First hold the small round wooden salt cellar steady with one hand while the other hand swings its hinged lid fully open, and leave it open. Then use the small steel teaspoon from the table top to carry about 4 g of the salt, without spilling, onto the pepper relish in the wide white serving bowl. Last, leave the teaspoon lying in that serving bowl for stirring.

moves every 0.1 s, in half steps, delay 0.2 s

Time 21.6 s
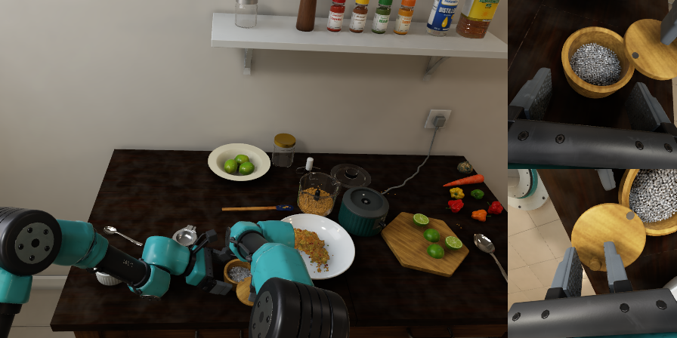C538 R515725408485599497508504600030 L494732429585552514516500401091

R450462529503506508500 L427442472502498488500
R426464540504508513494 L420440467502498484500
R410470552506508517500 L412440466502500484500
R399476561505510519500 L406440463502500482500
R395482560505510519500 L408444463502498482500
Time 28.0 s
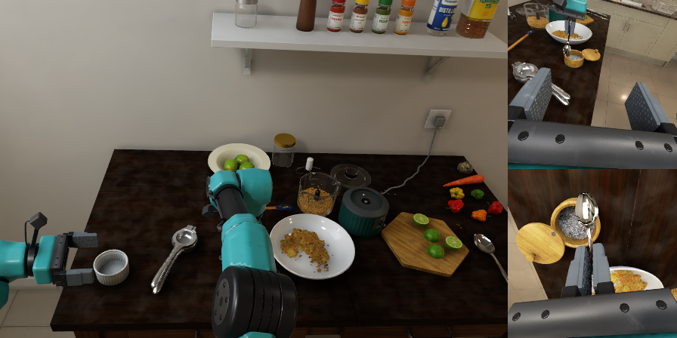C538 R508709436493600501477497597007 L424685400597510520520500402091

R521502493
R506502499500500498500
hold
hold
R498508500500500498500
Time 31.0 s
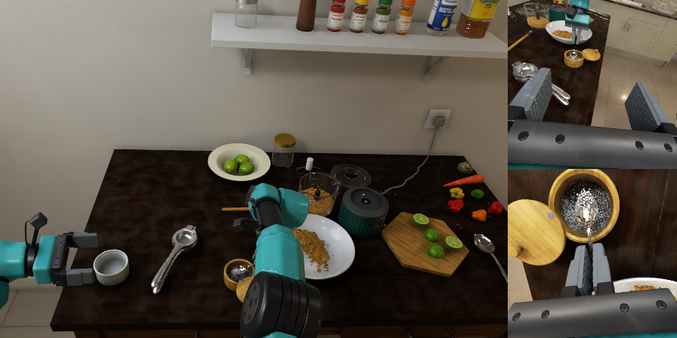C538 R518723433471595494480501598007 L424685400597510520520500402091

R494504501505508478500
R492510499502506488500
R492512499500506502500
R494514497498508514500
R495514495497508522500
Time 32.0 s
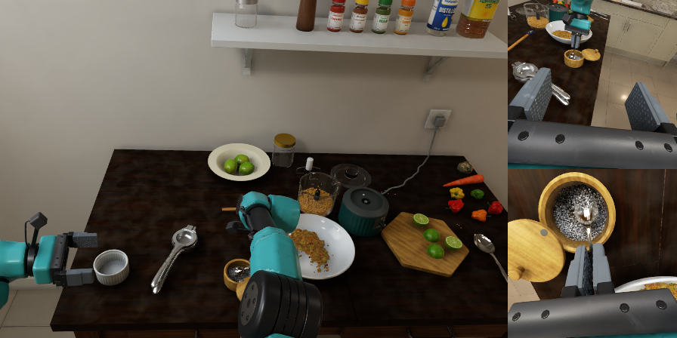C538 R515727433472596498495500600007 L424685400597510520520500402091

R508502501498494530500
R506502501498494532500
R508502503498492532500
R506500503498490530500
R508496503496486528500
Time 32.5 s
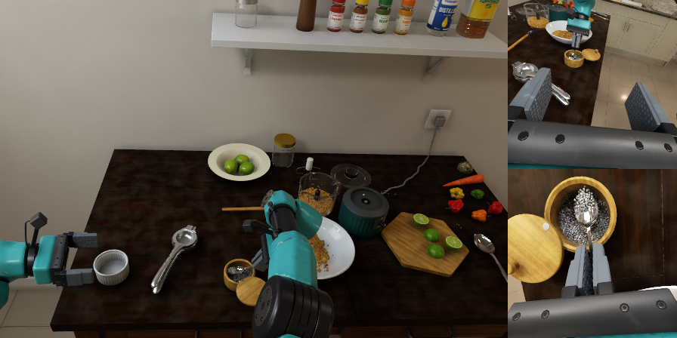C538 R516728433447584494490500600007 L424685400597510520520500402091

R507488507495484524500
R507488507496486518500
R505488507499488510500
R504492503499494504500
R502496502
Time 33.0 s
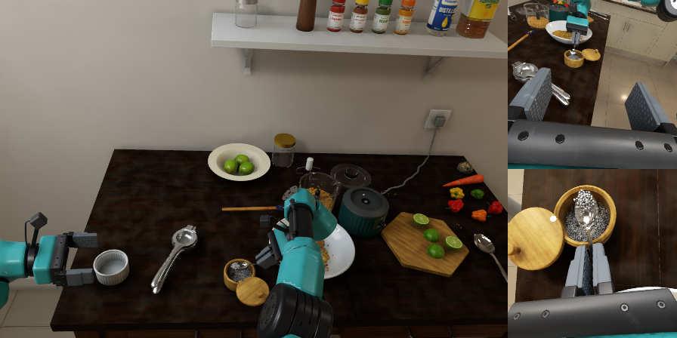C538 R518726434430570484478500598007 L424685400597510520520500402091

hold
hold
hold
hold
hold
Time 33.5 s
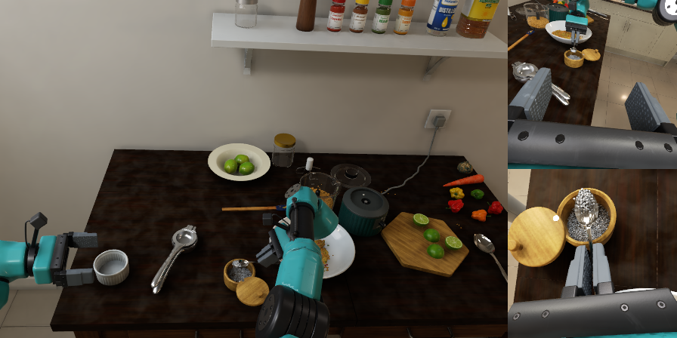C538 R518725435429568482475500597007 L424685400597510520520500402091

hold
R500498500
R498498500
R496500497
R495500495
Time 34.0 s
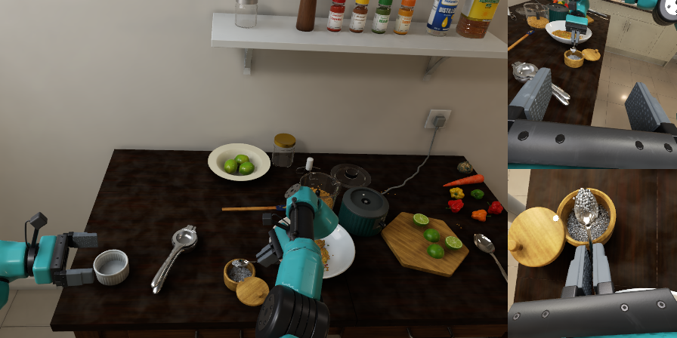C538 R518725435429568482475500597007 L424685400597510520520500402091

R491500493
R489498492
R489500492
R489498492
R489494492
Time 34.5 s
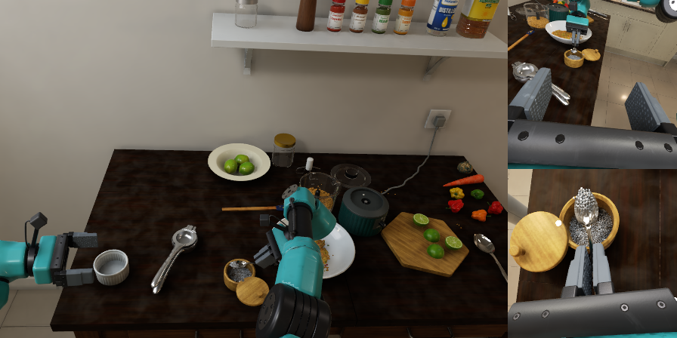C538 R516725433429568482475500597007 L424685400597510520520500402091

R489490494
R492484497
R496478497
R500474498
R500476500
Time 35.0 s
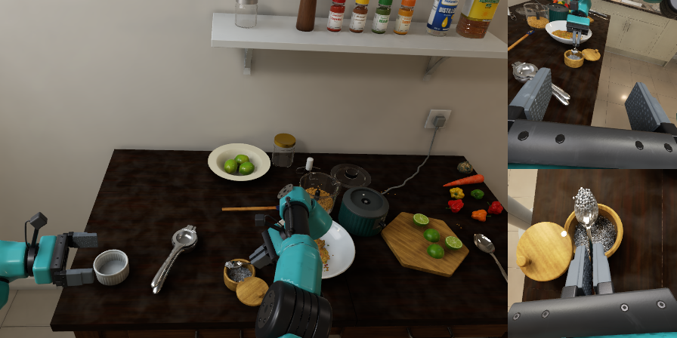C538 R514723432429568482475500597007 L424685400597510520520500402091

R502482500
R502488500
hold
hold
hold
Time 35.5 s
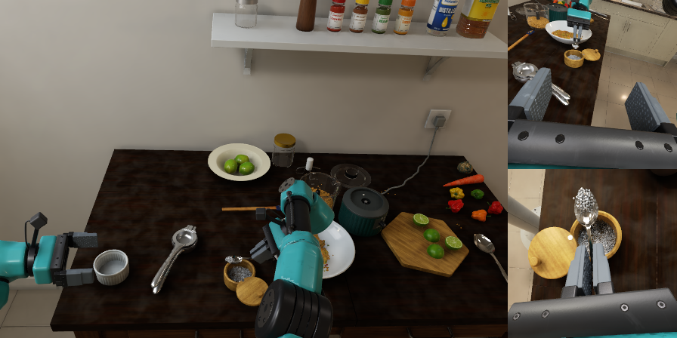C538 R514717432429568482475500597007 L424685400597510520520500402091

R504498501500502500500
R512498502500506500500
R522498505500512500500
R527496506500516500500
R537496507500522498500
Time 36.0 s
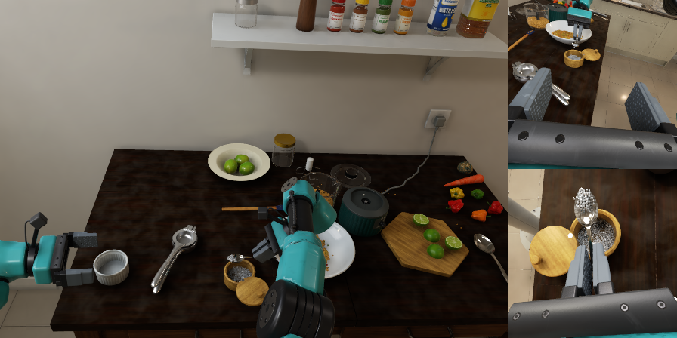C538 R515717432429568484478500598007 L424685400597510520520500402091

R544498506500528498500
R550498507500530498500
R555496510500534498500
R553496509500534500500
R553498509500534500500
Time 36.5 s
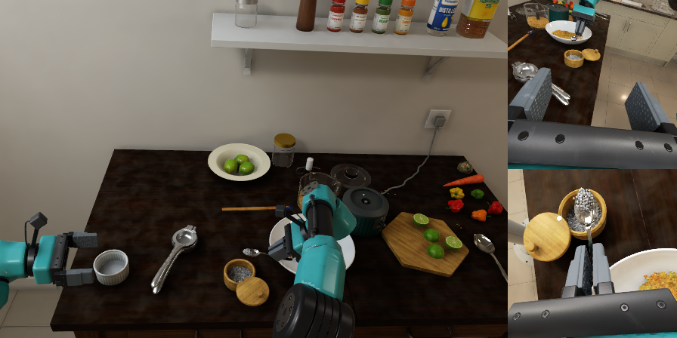C538 R527716434428569502503500600007 L424685400597510520520500402091

R555500510500534500500
R555502512500534500500
R553502511502534500500
R549502511502534500500
R547506509500532500500
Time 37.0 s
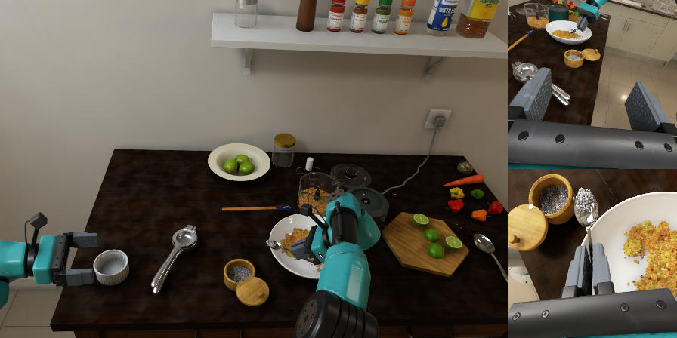C538 R542716437432569524534501594007 L424685400597510520520500402091

R545508510500532500500
R547508512500534498500
R544510514500534498500
R544510514500534500500
R543508512498532500500
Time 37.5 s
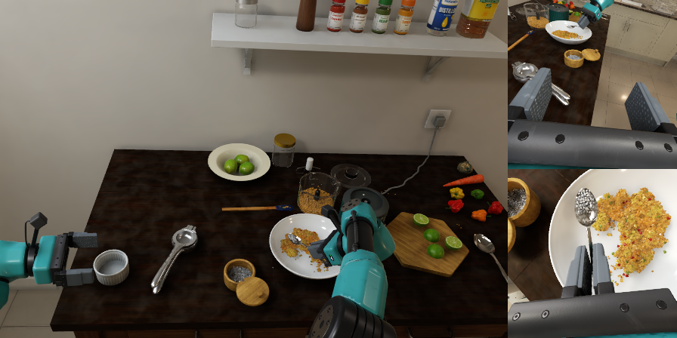C538 R555718440443569545562500579007 L424685400597510520520500402091

R541504512498532498500
R535502513498530498500
R529504510498524498500
R521504509498518498500
R515502506498514498500
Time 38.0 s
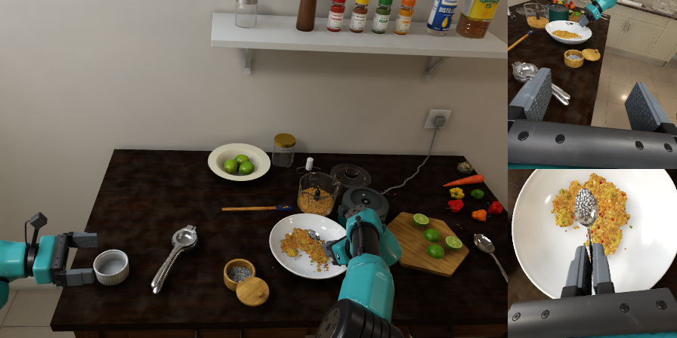C538 R565719444459571558582501557007 L424685400597510520520500402091

R509502505498510498500
hold
hold
hold
hold
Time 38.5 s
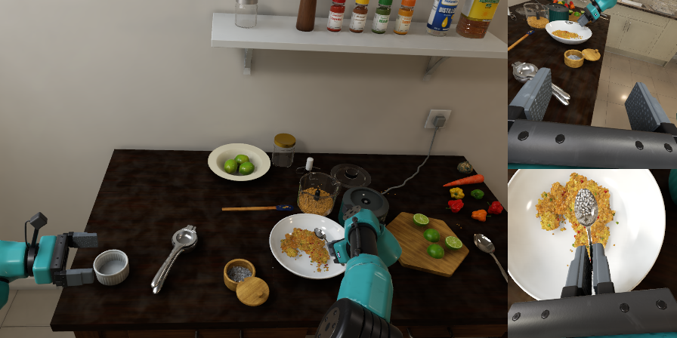C538 R568720445466572561587500549007 L424685400597510520520500402091

hold
R500502500495500493500
R498504502490500484500
R494504503484500472500
R489500505477500461500
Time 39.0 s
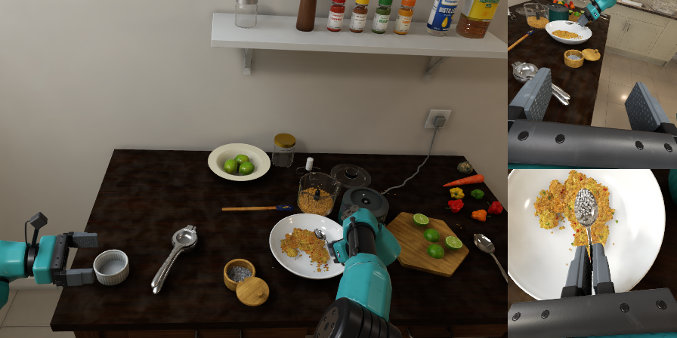C538 R568720445468575559587498550007 L424685400597510520520500402091

R487490506472500454500
R487482508470500452500
R482476512471500450500
R480476513471500450500
R478476513471500450500
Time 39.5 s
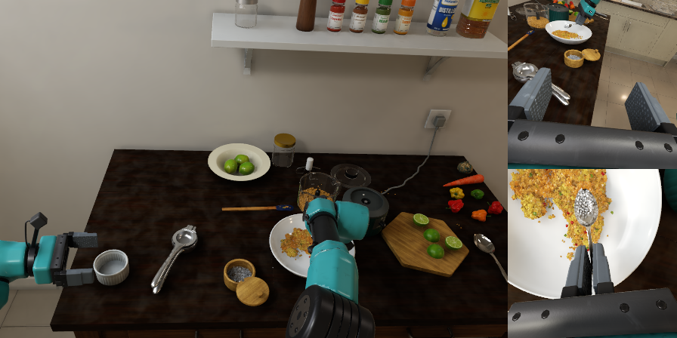C538 R566718447501592539582477553007 L424685400597510520520500402091

R476480513471502450500
R476484515471502450500
R473488517471500450500
R472490516471500450500
R472494516472500452500
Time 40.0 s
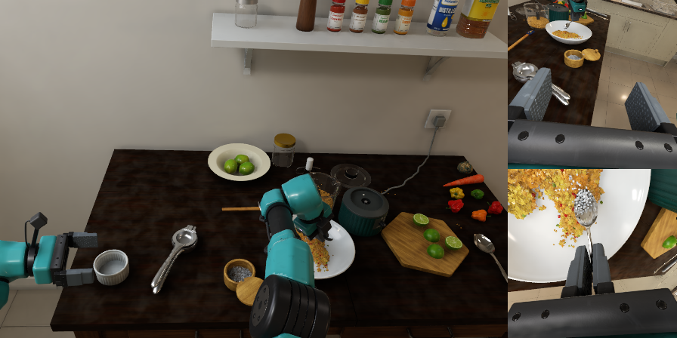C538 R559713450544589514566458562007 L424685400597511520520500402091

R476498515475500458500
R484496510482500471500
R495498505493502489500
R506500501503502506500
R516504498515504526500
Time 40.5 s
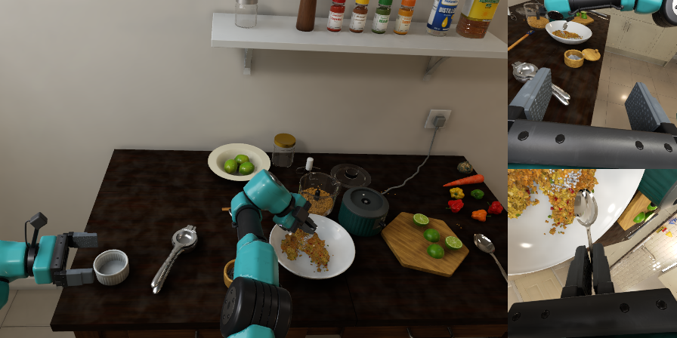C538 R553711454572569498550451571007 L424685400597511520520500402091

R525506495523508539500
R531508492530510548500
R529512494531508553500
R529516494531508555500
R527522494533508555500
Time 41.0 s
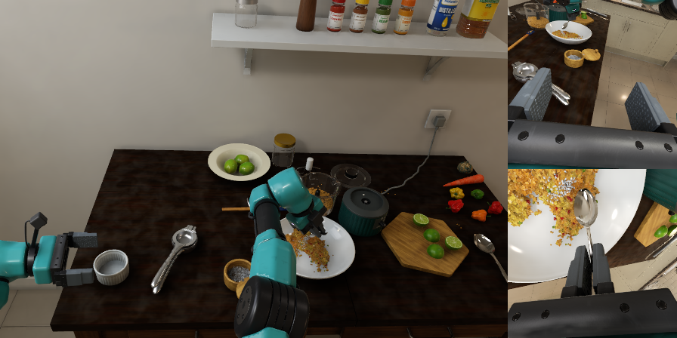C538 R559713453548588508568457559007 L424685400597510520520500402091

R527528494533508555500
R525530495531508555500
R523534495531508553500
R519534497528508548500
R514528498523506537500
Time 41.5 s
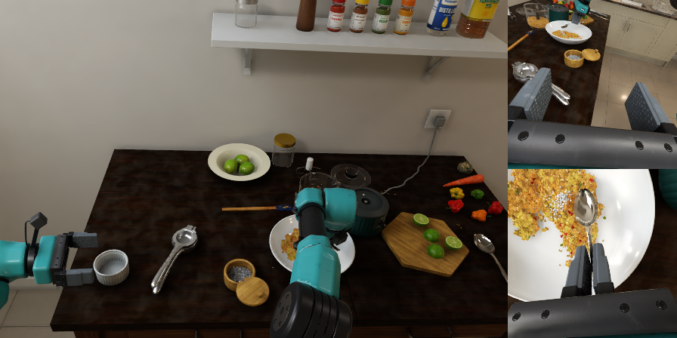C538 R566720452502594534588483544007 L424685400597510520520500402091

R508518499515504524500
R504506499506502513500
hold
hold
R500502500
